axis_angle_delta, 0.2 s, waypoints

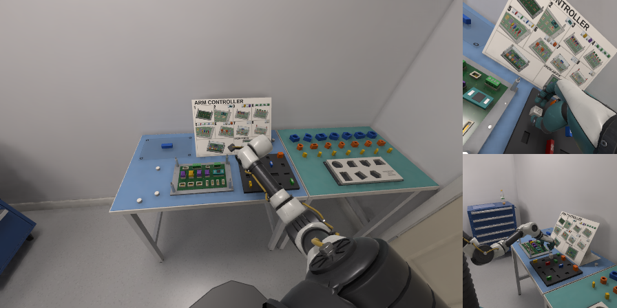R 540 -480 81, 10 2 -100, 86 -51 7, 27, tips 15 26 124, 23 68 126, 6 68 125, -10 40 66, -21 40 59. Base. Head -36 40. Camera 87 -55 687, 58 -45 -68, -59 -81 3

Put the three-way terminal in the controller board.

position: -1.3 -3.5 0.0; rotation: -0.45 -0.85 -0.28 0.1; gripper: 2.6; thumb: 0.0 0.0 0.0; index: 0.0 0.0 0.0; middle: 0.0 0.0 0.0; ring: 0.0 0.0 0.0; little: 0.0 0.0 0.0
base: 0.0 0.0 0.0
